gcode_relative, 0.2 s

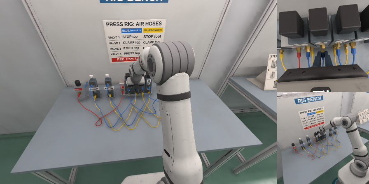R 673 94 908, 41 0 -91, 0 -100 0, 12. Base. Head -6 40. Camera 8 141 1431, 76 -8 -64, -10 -99 0

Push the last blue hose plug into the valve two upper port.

G91 G1 X3.9 Y-0.8 Z0.0 A0.0 B0.0 C0.0 S0.0
